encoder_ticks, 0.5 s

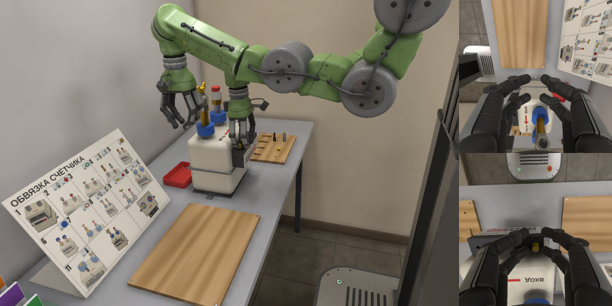R joints -24 -2 55 58 122 148 55, 479 -10 904, -5 2 -100, 0 100 2, 19, tips 18 -17 146, 18 17 147, -18 17 146, -18 -17 146. L joints -5 17 72 25 118 150 -57, 593 153 1031, 0 1 -100, 100 -1 0, 15, tips 19 15 147, 18 -15 146, -18 -15 146, -18 15 147. Torso joints 737. Base. Camera 147 891 1370, 35 -81 -46, -93 -36 -7
1775,2025,2673,2704,3435,3734,2670,19,18,-17,146,18,17,147,-18,17,146,-18,-17,146,1989,2238,2871,2327,3392,3749,1402,15,19,15,147,18,-15,146,-18,-15,146,-18,15,147,737,0,0,2048

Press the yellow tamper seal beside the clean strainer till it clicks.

1774,2024,2690,2696,3423,3750,2657,11,18,-14,146,18,11,146,-18,13,146,-18,-12,146,1989,2238,2871,2327,3392,3749,1402,15,19,15,146,18,-16,146,-18,-15,146,-18,15,146,737,0,0,2048
